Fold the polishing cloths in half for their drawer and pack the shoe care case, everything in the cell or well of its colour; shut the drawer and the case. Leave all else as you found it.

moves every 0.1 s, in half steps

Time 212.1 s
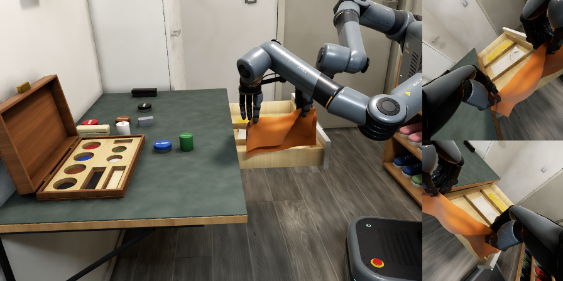C525 R571605529501600500476500597000t522539624i524556624m506554623r486559621e618531581 L529606524500600501500501400000t523460623i524444624m506447623r486440621e600583457

R507564481500512500500e486566484 L505566497500514500500e503506495
R506564487498512501500e490556485 L504564507500514500500e502504501
R505564497498512501500 L503562519498510499500e497508512
R505552520498508501500 L502550538496506499500
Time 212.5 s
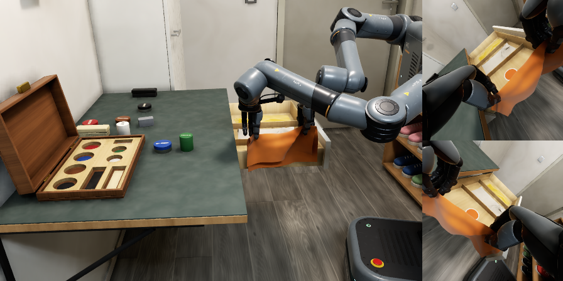C525 R572619526501600500486500599000t522539624i524556624m506554623r486559621e616544577 L530621525500600501491501400000t523460623i524444624m506447623r486440621e600584458

R505538545496504501500e491494541 L502536554496504501500
R502528561494500498500e489484555 L502526563494502500500
R501526566492500498500e490486561 L503526567494500500500
R500528564492500500500e492496570 L501526566491500502500
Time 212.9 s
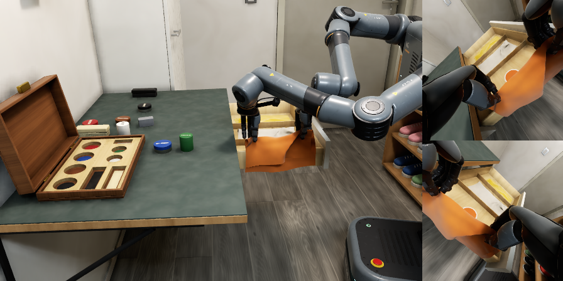C525 R573627538501600495487505599000t522539624i524556624m506554623r486559621e613542588 L530628538501600496489496401000t523460623i524444624m506447623r486440621e596587466

R500530562490500499500e492510577 L500530564489500501500
R499530560490500499500 L498528562491500502500
R498528555490500499500 L499526558491500502500
R500524546490500499500 L500522546491500502500
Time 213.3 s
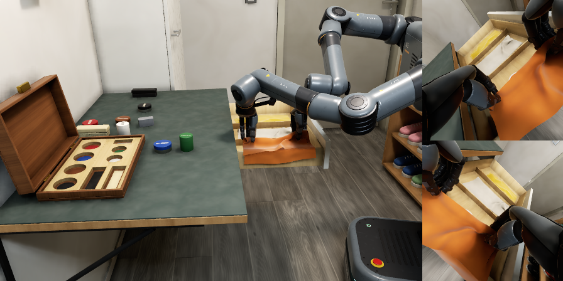C525 R572634551502599487487513598000t522539624i524556624m506554623r486559621e612543603 L530634551500599489489489401000t523460623i524444624m506447623r486440621e593587478

R502520538492500500500 L503520534492500500500
R501516527 L502514523494500500500
R500512516498500501500 L502508517
R502506509 L500504508
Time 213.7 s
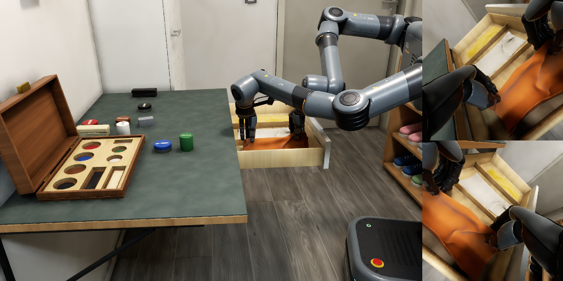C525 R573638557501599483487517598000t522539624i524556624m506554623r486559621e613544611 L530638557500599484489484402000t523460623i524444624m506447623r486440621e591587485

hold
hold
hold
R498504506 L501504504
R499510512498500499500 L503510511498500499500
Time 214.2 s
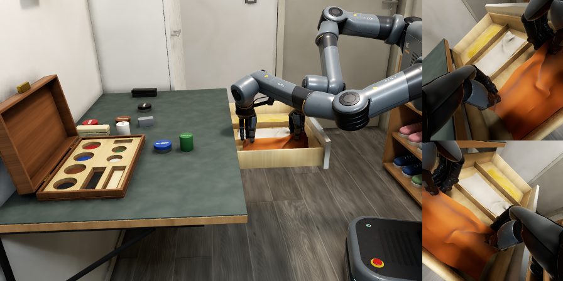C525 R573638558501599483487517598000t522539624i524556624m506554623r486559621e613544611 L530638558500599484489484402000t523460623i524444624m506447623r486440621e591588485

R502516517 L502514517
R503518521 L501516521
R501518521 L501518521
R499518520498500499500 L501520519498500501500
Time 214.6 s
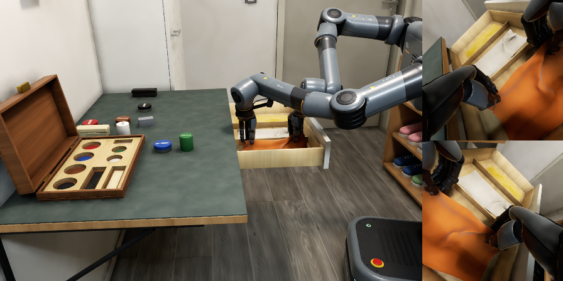C525 R573642562501598482487518598000t522539624i524556624m506553623r486559621e613546614 L530642562501599483489483402000t523460623i524444624m506447623r486440621e591588489

R502516517 L500518516
R502514515e502496507 L500514516
R501510513e501500504 L501508513
R500506508e501502504 L500504506
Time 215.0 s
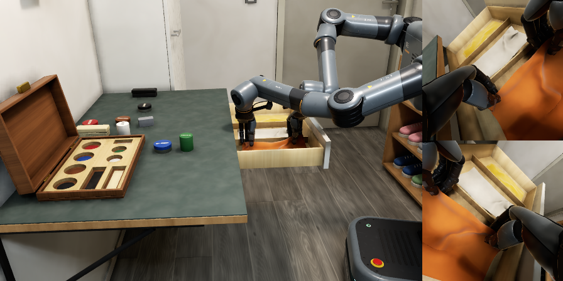C525 R573645565502598481487519597000t522539624i524556624m506553623r486559621e614546616 L530645565500598482489482402000t523460623i524444624m506447623r486440621e591589493

L499502502
hold
hold
hold
hold
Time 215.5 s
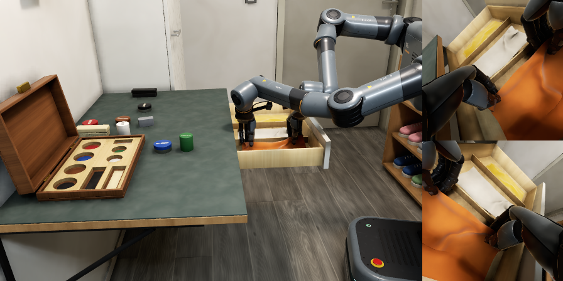C525 R573645566502598481487519597000t522539624i524556624m506553623r486559621e614547617 L530645565500598482489482402000t523460623i524444624m506447623r486440621e591589494

hold
hold
Rt494496500i500502500m500505501 Lt494505500i500497500m500495502r500501500
Rt493489500i501509501m500512502r500505500 Lt492512500i501491500m500487502r500496500
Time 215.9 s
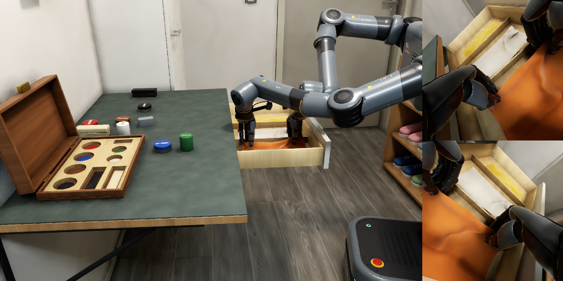C525 R573645566502598481487519597000t522539624i524556624m506554623r486559621e614547617 L530645565500598482489482402000t522461623i524444624m506446623r486440621e591589494

Rt492483499i501514500m500516501r499508500 Lt492517499i501486500m500486501r499492500
Rt497488500i501510500m500511500r499508500 Lt497511500i501490500m500491500
Rt500495500i500504500m500504500 Lt501504500i500496500
Rt502501500
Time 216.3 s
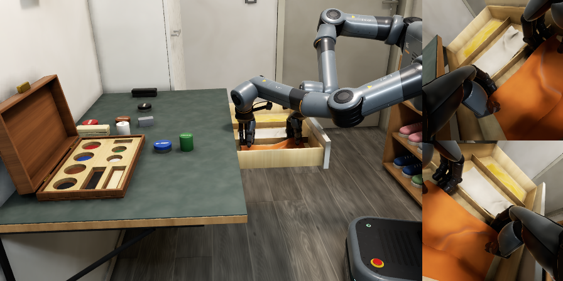C525 R573645566502598481487519597027t515525623i525568624m506568624r486567621e614547617 L530645565500598482489482402026t515475623i525432624m506433624r486433621e591589494

Rt502502500m500499500
hold
hold
R501494504 L501496504
R500490508 L500490508
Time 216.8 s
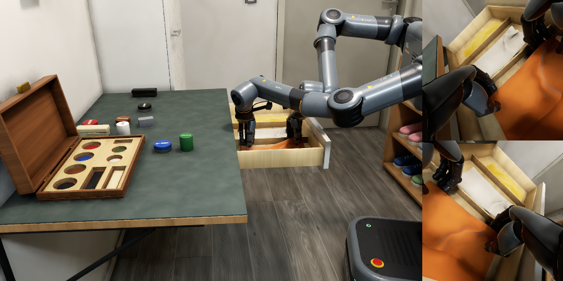C525 R573645566502598481487519597024t517527623i525567625m506567624r486568621e614546617 L530645566500598482489482402025t517474623i525433624m506433624r486432621e591589494

R500486516502500501500 L500486516502500501500
R500482523504500501500 L500482523504500499500
R501472521508500500500 L501474521508500500500
R501466513511500499500 L501466513510500501500
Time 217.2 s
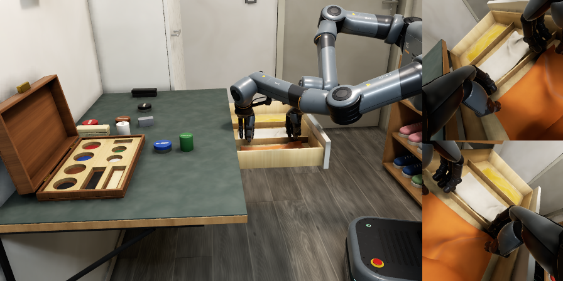C525 R573641571501599485487515598024t517527623i525567625m506567624r486568621e615543619 L530641570500599485489486402025t517474623i525433624m506433624r486432621e591587496

R499462502513500499500 L499462502513500499500
R498462493512500501500 L500462494513500499500
R498466485512500501500 L500464485512500501500
R500470477513500499500 L500470477512500501500
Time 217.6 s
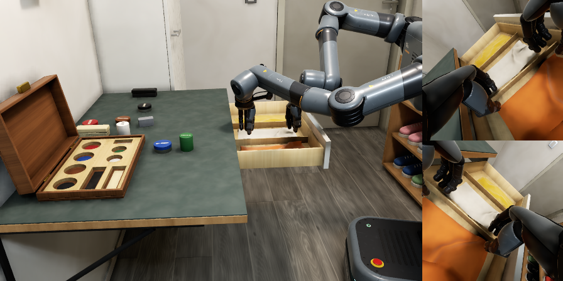C525 R572634570501600492487508599024t517527623i525567625m506567624r486568621e615539616 L530634570500600494489494401025t517474623i525433624m506433624r486432621e591587490

R502478469513500499500 L501480471511500499500
R502488469510500501500e493496457 L500488467509500498500e506502462
R501494473508500500500 L499492471508500500500
R501496480 L499494479506500500500
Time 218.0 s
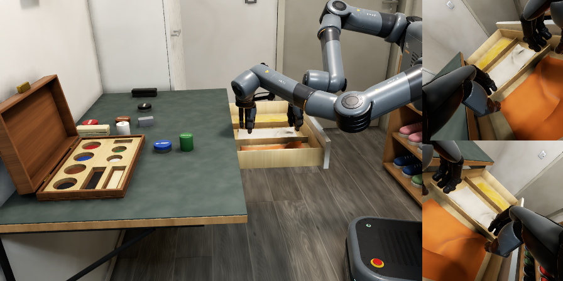C525 R573629564501600502487499599024t517527623i525567625m506567624r486568621e613538607 L530629563499600502489502401025t517474623i525433624m506433624r486432621e592588482

R500496485504500501500 L500496485504500499500
R501496490 L501496490
hold
hold
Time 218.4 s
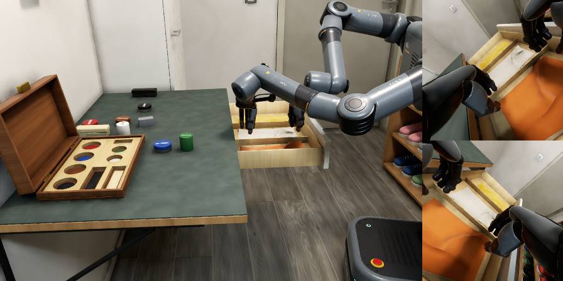C525 R573629561501600503487497599024t517527623i525567625m506567624r486568621e613539604 L530629561500600504489504401025t517474623i525433624m506433624r486432621e593589480

hold
hold
hold
R501506498t500494500i501506500m500506500r499506500 L501506498t500506500i501494500m500493500r499494500
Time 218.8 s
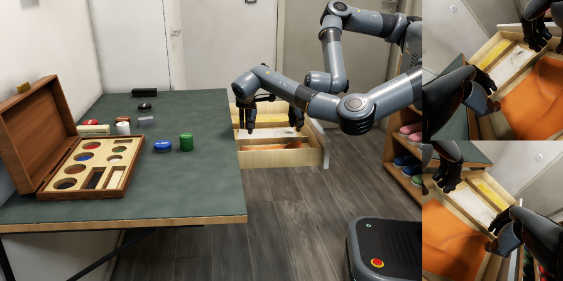C525 R573629561501600503487497599024t517527623i525567625m506567624r486568621e613539604 L530629561500600504489504401025t517474623i525433624m506433624r486432621e593589480

R499514498502500499500t500488500i501511500m500512500r499510500 L501514496502500501500t500512500i501488500m500488500r499490500
R499524498t500487500i501513500m500513500r499510500 L502524494504500499500t500513500i501487500m500487500r499487500
R499532498504500501500r499509500 L503530490
R497538497504500501500 L503536488504500501500
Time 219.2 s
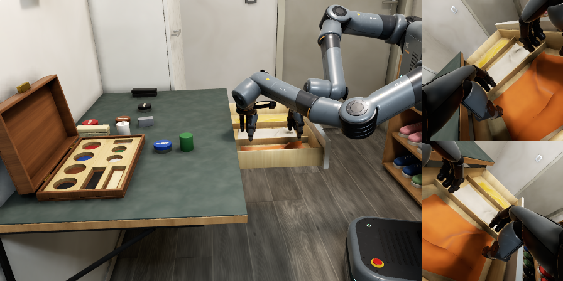C525 R572635561501600506487494599050t517514623i527580625m506580624r485579621e612542602 L531635559500600507489506401051t517487623i527419624m506419624r484419621e594591479

R497540497504500499500 L503540488504500501500
R499540498504500499500 L503538490504500499500
R499536498504500501500 L502538492
R499532498 L502534494502500501500
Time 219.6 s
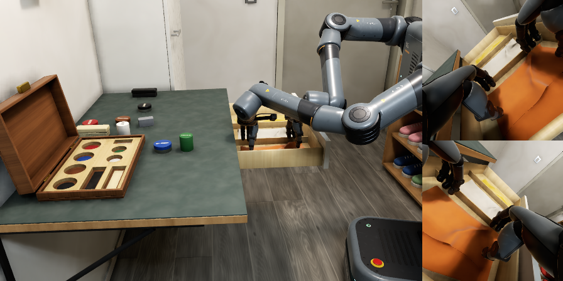C525 R572643560501600509487491599052t517513623i527581625m506581624r484581621e611549598 L531643557500600509489509401052t517487623i527419624m506419624r484419621e596595478

R501528498 L501528498
R500524500e500512494 L500522500
R500520500e500506492 L500518500
R500512500 L500512500
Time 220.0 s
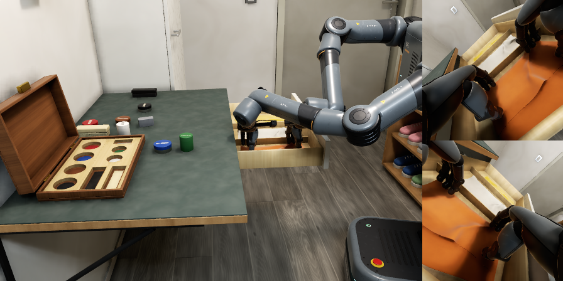C525 R572648560501600509487491599052t517513623i527581625m506581624r484581621e611552596 L531648557500600510489510401052t517487623i527419624m506419624r484419621e597597479

R502506501 L502508501
hold
R500500500
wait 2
R501502498 L501502498
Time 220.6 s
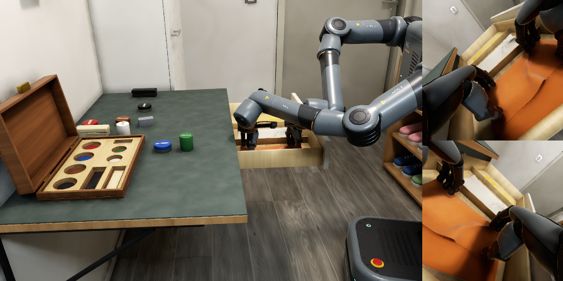C525 R572649560501600509487491599052t517513623i527581625m506581624r484581621e611552596 L531649557500600510489510401052t517487623i527419624m506419624r484419621e598597479

R501502496 L499502496
R500502494 L500502492
R501500490 L501500490
R501500488t500499500 L501500488
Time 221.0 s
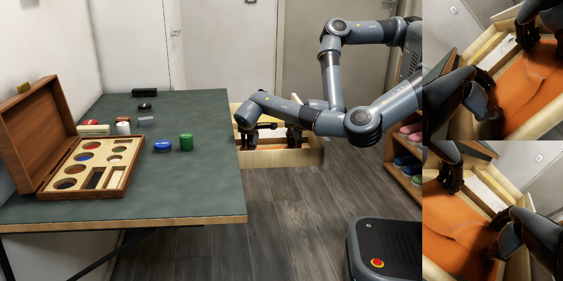C525 R572649558501600509487492599051t517513623i527581625m506581624r484581621e611553594 L531649555500600510489510401052t517487623i527419624m506419624r484419621e598597478

R501500490 L501500488
R500500492 L500500492
R502500494 L500500494
hold
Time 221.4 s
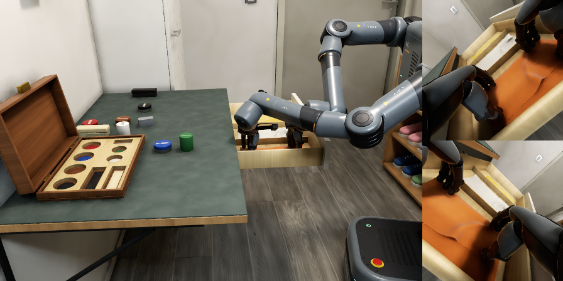C525 R572649557501600509487491599052t517513623i527581625m506581624r484581621e611554593 L531649553500600510489510401052t517487623i527419624m506419624r484419621e598597477

Rt500499501
R500500500
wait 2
R499500496t500499500
R500500492
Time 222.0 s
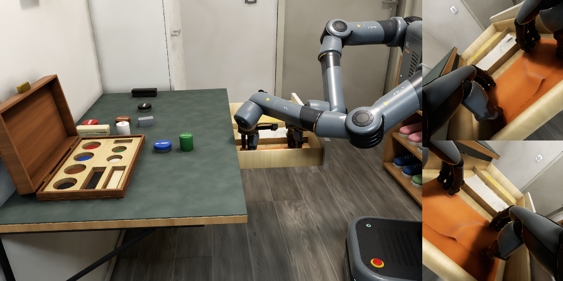C525 R572649556501600509487492599052t517513624i527581625m506581624r484581621e611554593 L531649553500600510489509401052t517487623i527419624m506419624r484419621e598597476

R501500490
R501500490t500499499
R501502490
R500502492
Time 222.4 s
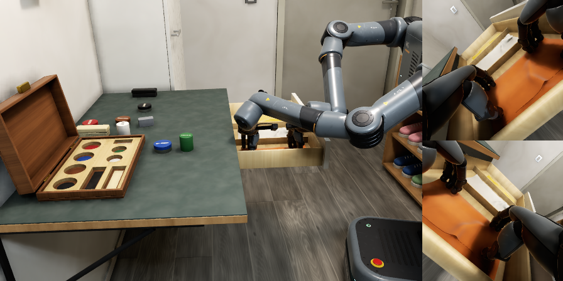C525 R572649554501600509487491599052t517512623i527581625m506581624r484581621e611555591 L531649553500600510489509401052t517487623i527419624m506419624r484419621e598597476

R499500496
hold
hold
R500492500 L498494499
R500486500 L498488499
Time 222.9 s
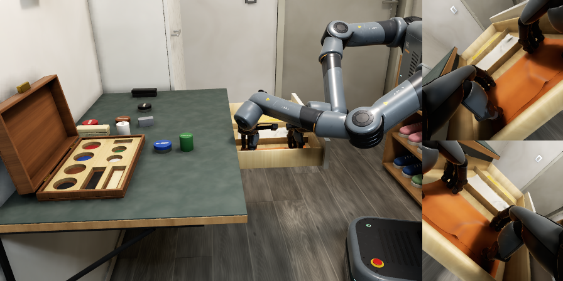C525 R572648554501600509487492599053t517512623i527581625m506581624r484581621e611555591 L531649553500600510489509401052t517487623i527419624m506419624r484419621e598597476

R501480504t500501500 L500482500
R502478509 L501478504
R500482515 L501482513
R501490521 L501488521
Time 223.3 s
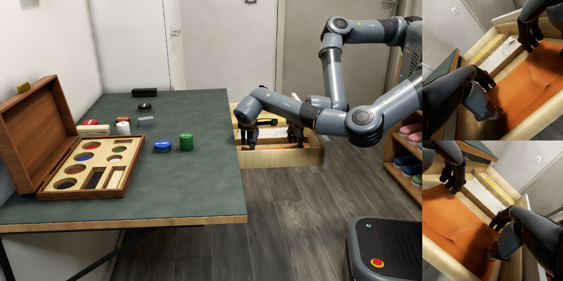C525 R572644555501600509487492599052t517512623i527581625m506581624r484581621e611551593 L531645554500600510489510401052t517487623i527419624m506419624r484419621e598596476

R500494525 L500494525
R499496527 L500496525
R498496524 L501496521
R499496518 L501496519
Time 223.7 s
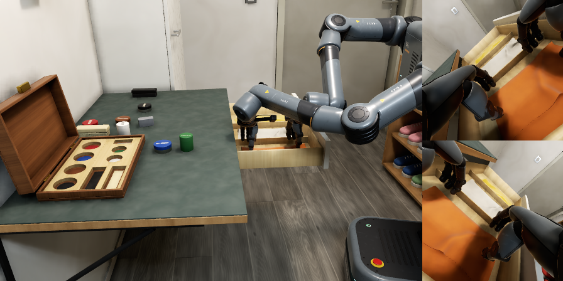C525 R572643561501600509487492599052t517512623i527581625m506581624r484581621e611549598 L531644560500600510489509401052t517487623i527419624m506419624r484419621e597596480

R500498515 L501496513
R500500508 L502498507
R499500504 L501498504
hold
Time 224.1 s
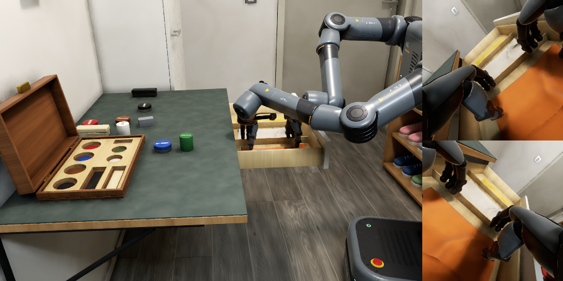C525 R572643563501600509487492599052t517512623i527581625m506581624r484581621e611549600 L531643562500600510489509401052t517487623i527419624m506419624r484419621e596595481

L500500500
hold
Rt500503500i500497500m500497500r500497500 Lt500496500i500503500m500502500r500503500
R502502501t500508500i499492500m500492500r501491500e501494496 L500502500t500494500i499509500m500508500r501508500
R503504503498500499500t500503500i500499500m500499500r501494500 L499504502498500499500t500494500i499511500m500511500r501511500
